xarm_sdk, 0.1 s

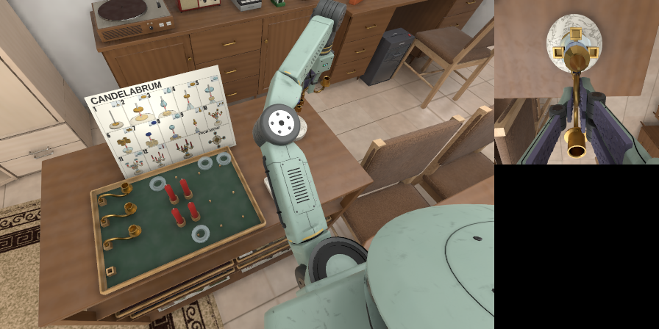R 802 -243 199, 3 -4 -100, 100 8 3, 7. Base. Camera 211 206 763, 52 -19 -83, -32 -95 2
arm.set_servo_cartesian([802.1, -242.9, 198.6, 178.2, 2.4, 94.5])
arm.set_gripper_position(48)
base.move(0.0, 0.0, 0.0)

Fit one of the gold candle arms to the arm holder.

arm.set_servo_cartesian([802.2, -242.0, 188.6, 178.2, 2.6, 94.5])
arm.set_gripper_position(30)
